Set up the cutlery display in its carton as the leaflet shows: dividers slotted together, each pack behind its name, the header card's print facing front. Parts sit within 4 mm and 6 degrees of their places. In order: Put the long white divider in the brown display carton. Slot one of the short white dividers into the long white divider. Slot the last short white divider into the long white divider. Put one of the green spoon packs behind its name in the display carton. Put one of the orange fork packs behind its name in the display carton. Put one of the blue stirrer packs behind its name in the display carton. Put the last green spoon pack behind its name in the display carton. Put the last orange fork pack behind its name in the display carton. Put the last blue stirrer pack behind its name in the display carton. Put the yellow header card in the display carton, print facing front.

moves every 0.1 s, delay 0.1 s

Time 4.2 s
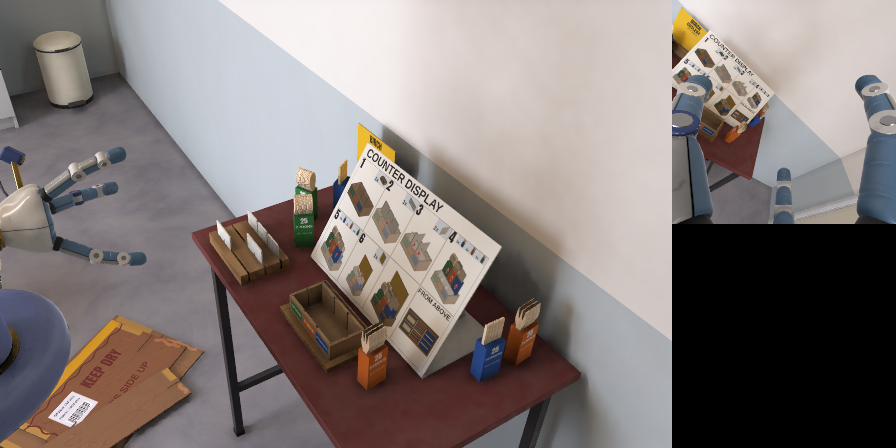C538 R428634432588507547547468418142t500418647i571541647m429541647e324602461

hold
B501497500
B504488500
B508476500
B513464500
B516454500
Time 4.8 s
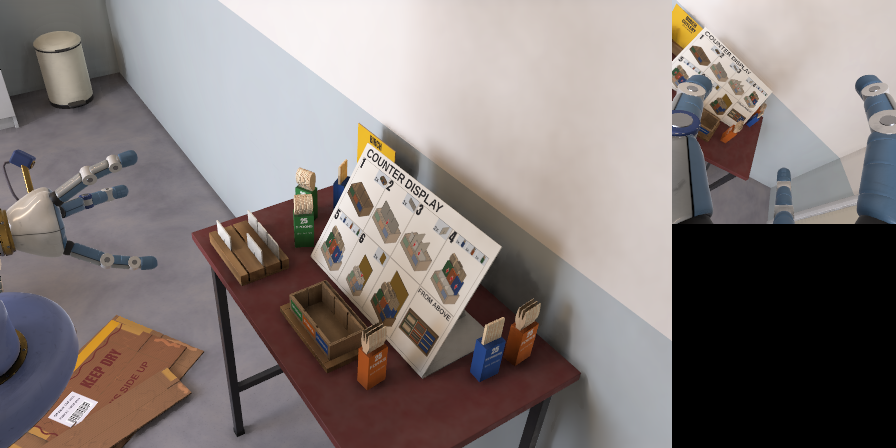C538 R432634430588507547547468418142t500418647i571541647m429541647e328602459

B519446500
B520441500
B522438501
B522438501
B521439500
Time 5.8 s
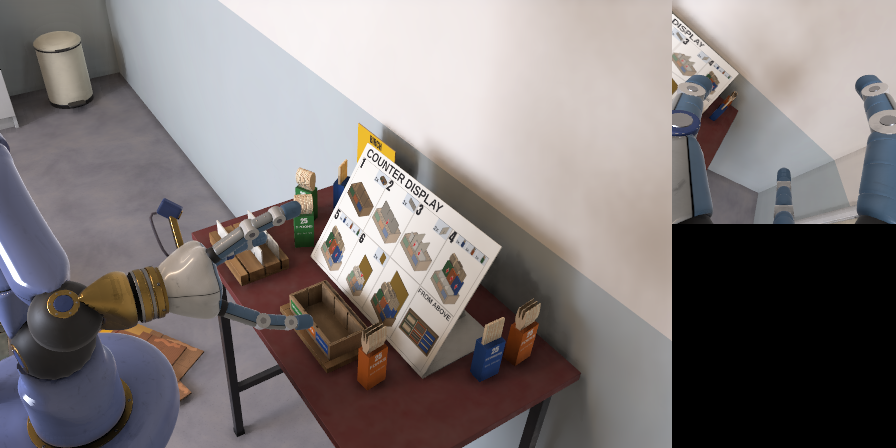C538 R486634403588507547547468418142t500418647i571541647m429541647e380602432

hold
hold
hold
hold
hold
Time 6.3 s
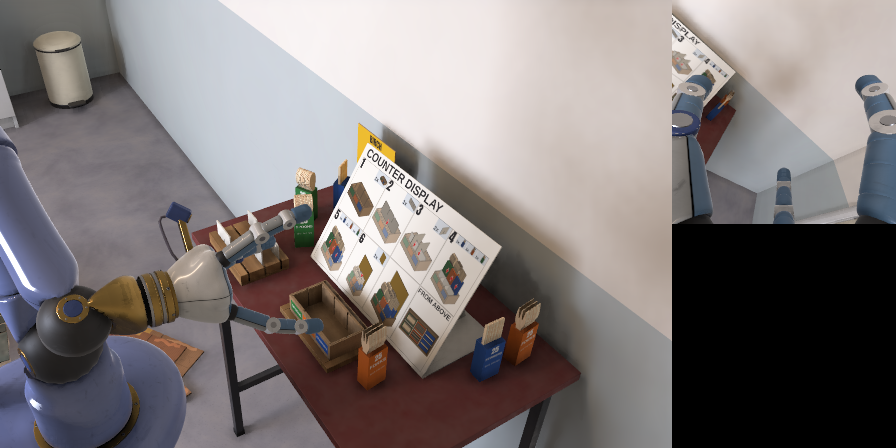C538 R488634402588507547547468418142t500418647i571541647m429541647e383602430

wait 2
R501501502500499501500
R504503507500496503500
R507506513500492506500
R510509520500488509500e506495483
R512513528499485512500e508494478
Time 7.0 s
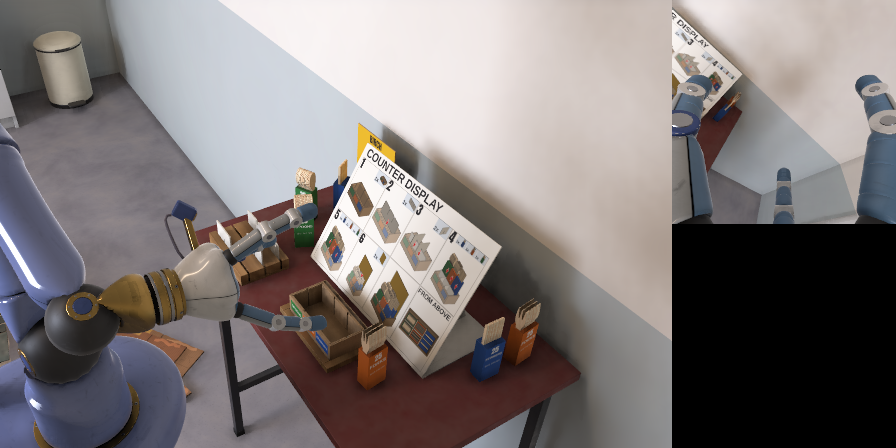C538 R489635405585511552553470420142t500418647i571541647m429541647e385601429

R512516535498482514500e513493475
R512520540496479517500e520493474
R512524546494476519500e526494474
R510527551491475521500e533496476
R507530556488474521500e539497480
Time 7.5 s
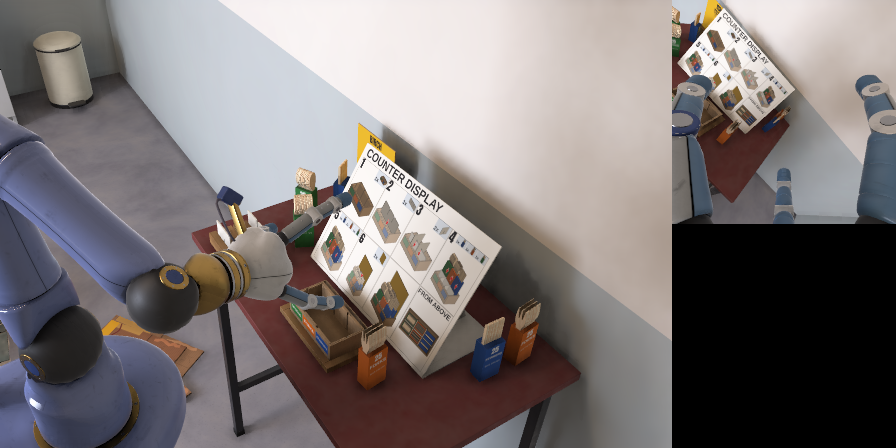C538 R494645424556534575582485445142t500418647i571541647m429541647e393598416

R504532559485474520500e544499486
R502535562482474518500
R499537565479474516500
R495538567477475513500e550508515
R492537568476477509500e546511526
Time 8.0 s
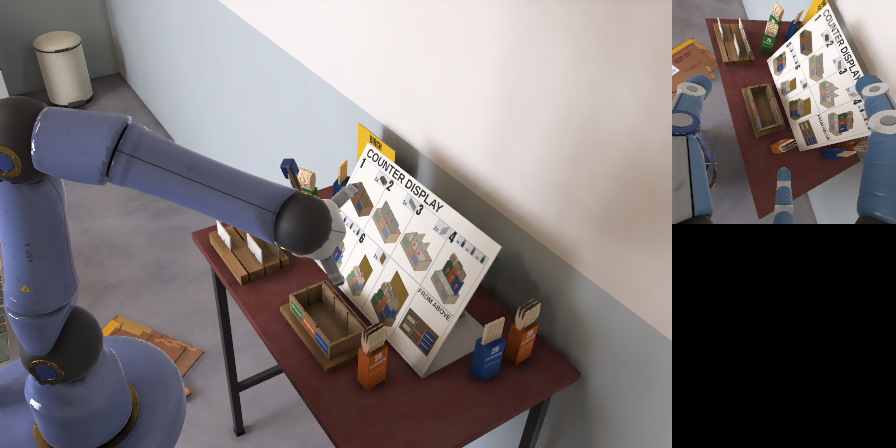C538 R495664456502568573599509490142t500418647i571541647m429541647e416598411

R489537571476478504500e540514536
R486536572477479499500e533516542
R481535572478480495500e524518548
R477532571480482492500
R473530570483484490500
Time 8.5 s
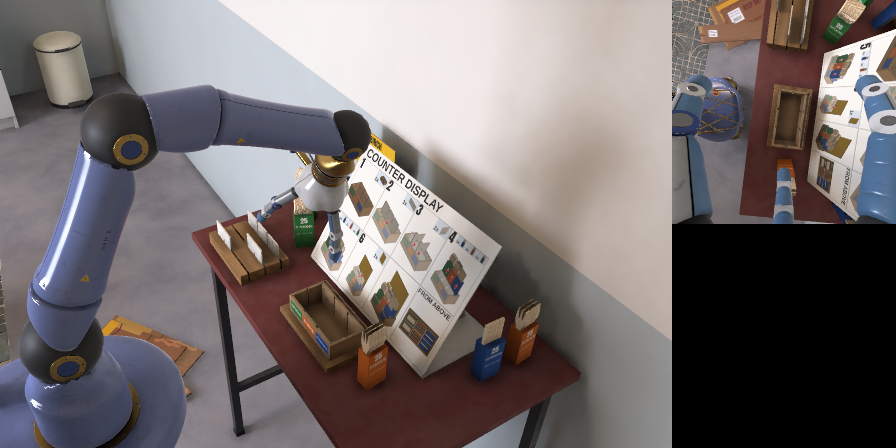C538 R488684491475591533596518523142t500418647i571541647m429541647e437606430

R470527566487486489500
R468525561490488488500
R467521555493489488500
R469518548495490489500
R472514539497492491500
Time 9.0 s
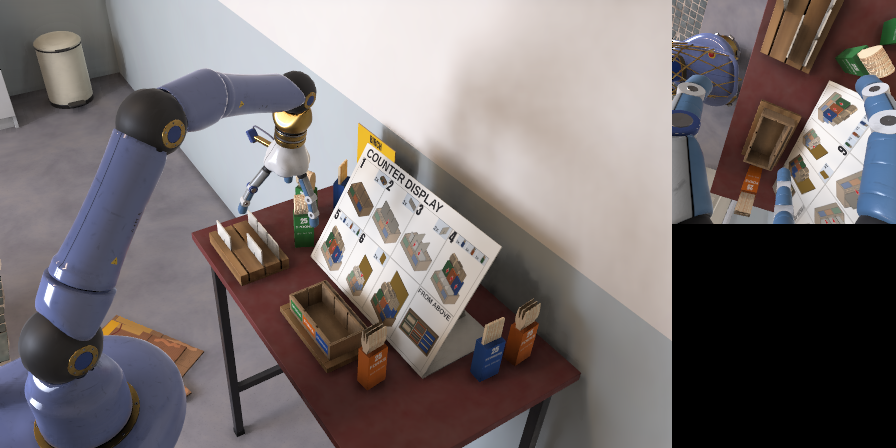C538 R475697521487599506591510541142t500418647i571541647m429541647e436617455

R476511529498494493500
R483507520499496495500
R490504511500498497500
R496501504e501501500
hold
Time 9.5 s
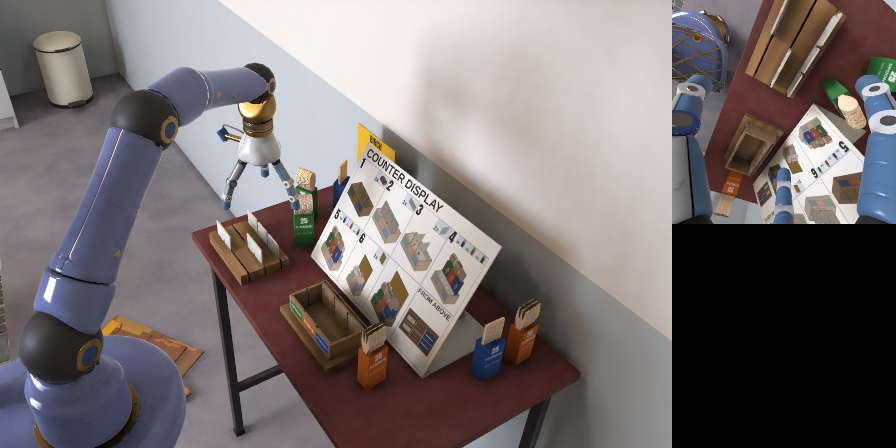C538 R463703538500600499586500552142t500418647i571541647m429541647e431623466

hold
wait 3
R501500500
R501499499
R501499499
hold
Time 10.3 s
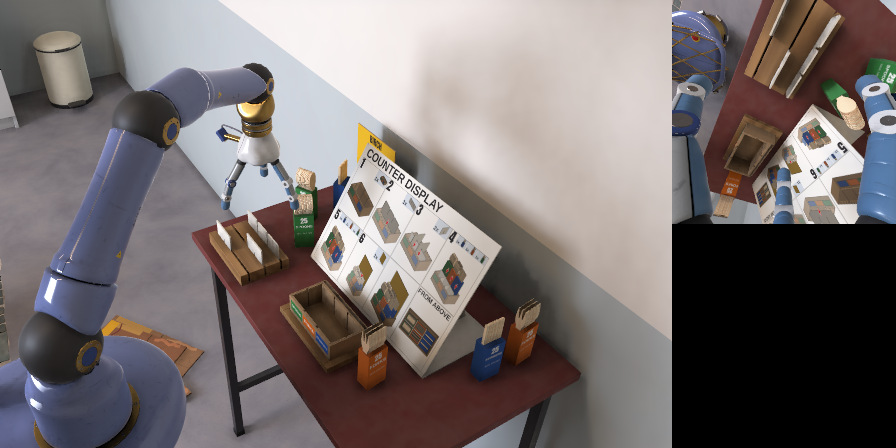C538 R462703538500600500586500552142t500418647i571541647m429541647e431623465

hold
R500504502t500503500i498499500m502499500
R499508504t500508500i493496500m507496500
R499511506t500512500i490494500m510494500
R499512507t500510500i490495500m510495500
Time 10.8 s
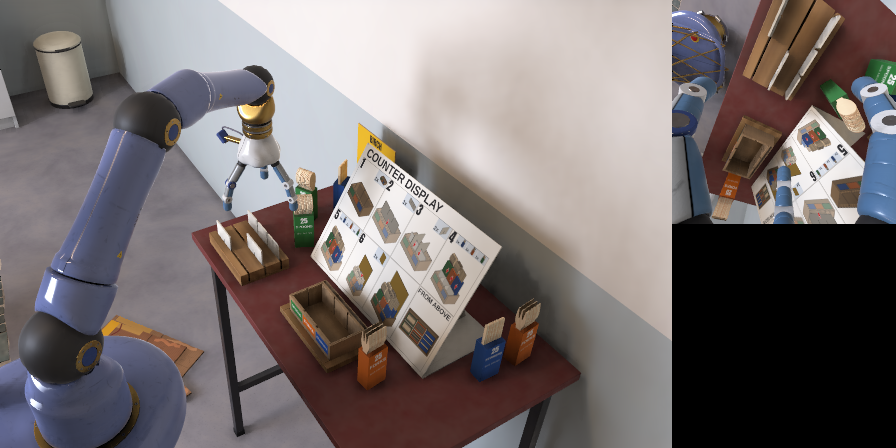C538 R462705539500600500586500552136t500424647i566538647m434538647e432624466

R499513507t500508500i491495500m509495500
R499513507t500506500i491495500m509495500
R499513507t500505500i491494500m509494500
R499513507t500506500i491494500m509494500
R499513507t500507500i491494500m509494500
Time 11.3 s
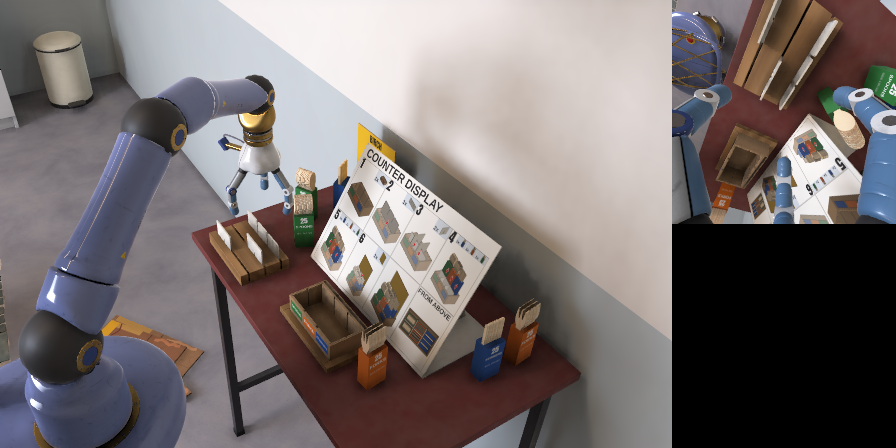C538 R462711543500600500586500552108t500436647i553531647m447531647e433628470

R499512507t500508500i490495500m510495500
R499512507t500508500i490495500m510495500
R499512507t500508500i490494500m510494500
R499513506t500508500i490494500m510494500
R499513507t500508500i489494500m511494500
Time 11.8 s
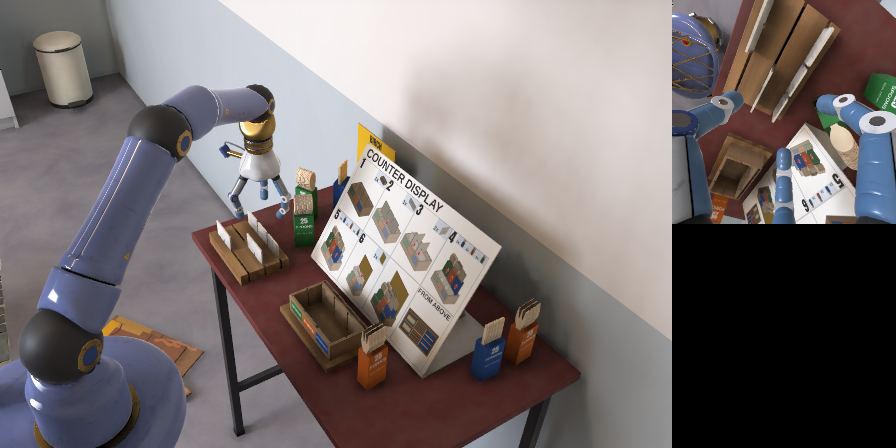C538 R461719547500600500586500552075t500449647i537521647m463521647e433633474

R499513507t500510500i489494500m511494500
R499512507t500512500i489494500m511494500
R498512507t500512500i489493500m511493500
R498512507t500513499i495497499m505497499
R499512506t500513499i494497499m506497499
